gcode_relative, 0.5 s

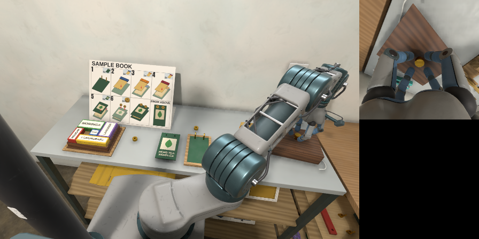R 527 -483 86, 0 0 -100, 9 100 0, 42, tips 0 -30 158, 31 0 158, 0 31 158, -30 0 158. Base. Camera -159 -60 662, 75 12 -65, 18 -98 3

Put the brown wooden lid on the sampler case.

G91 G1 X-0.1 Y-0.2 Z-10.5 A0.1 B0.1 C0.0 S41.7
